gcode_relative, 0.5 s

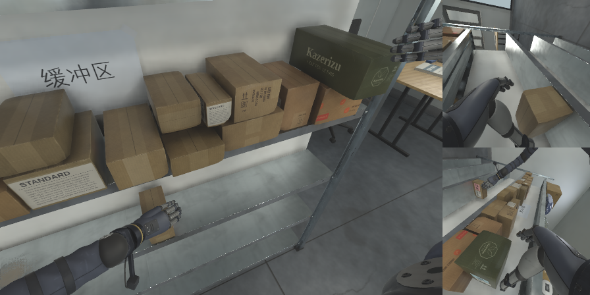R 408 -613 1413, 91 -2 -41, 2 100 0, 96, tips 15 -12 123, 21 106 124, 4 106 125, -13 107 122, -28 104 102. L 560 7 913, 72 0 -70, 0 100 0, 96, tips 16 21 118, 21 -116 118, 4 -116 120, -13 -115 117, -28 -110 98. Head -23 42. Camera 127 -33 1573, 68 -30 -67, -40 -92 0

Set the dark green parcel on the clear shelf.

T2 G91 G1 X-12.8 Y0.5 Z3.0 A0.0 B0.0 C0.0 S95.8
T2 M100 (thumb) -1.5 -0.3 1.0
